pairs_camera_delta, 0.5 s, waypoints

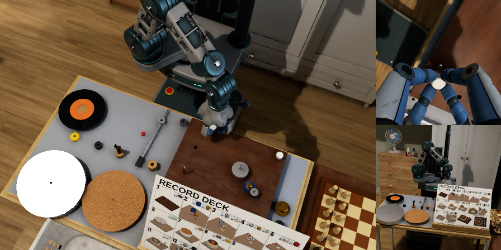R 88 6 1335, -2 45 89, -60 71 -37, 18, tips 0 -18 156, 18 0 157, 0 19 157, -18 0 156. Base. Camera 2053, 1 -45 -89

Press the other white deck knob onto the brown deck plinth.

position x=+16 y=+6 z=+11 rotation rx=+0.0 ry=+0.2 rz=-0.2 grip=-15 thumb thumb_x=+0 thumb_y=+8 thumb_z=-3 index index_x=-15 index_y=+0 index_z=-8 middle middle_x=+0 middle_y=-16 middle_z=-8 ring ring_x=+14 ring_y=+0 ring_z=-7
